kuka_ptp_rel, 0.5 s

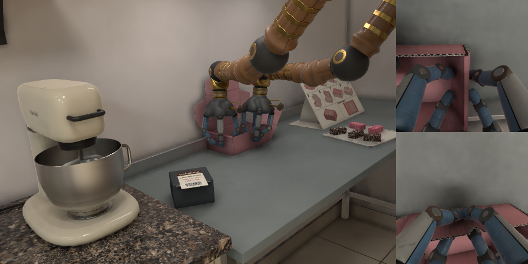R joints -46 33 66 75 -18 -92 -60, 700 -110 901, 2 21 -98, 71 68 16, 2, tips 0 -9 177, 9 0 178, -1 12 177, -13 1 178. L joints -9 42 -25 46 13 -86 -19, 774 18 910, 0 5 -100, -69 72 4, 43, tips 0 29 179, 34 -1 179, 0 -34 179, -30 0 179. Torso joints 605. Base. Camera -216 995 1351, 73 -63 -27, -67 -74 -8

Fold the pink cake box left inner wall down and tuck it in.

R: GRIP(0.0)
L: PTP_REL {A1 -0.98, A2 0.91, A3 -0.46, A4 -3.42, A5 -0.90, A6 1.70, A7 0.62}
L: GRIP(33.1)
L: SET_thumb({thumb_x 0.0, thumb_y -9.0, thumb_z -0.5})
L: SET_ring({ring_x 8.5, ring_y 0.0, ring_z -0.4})
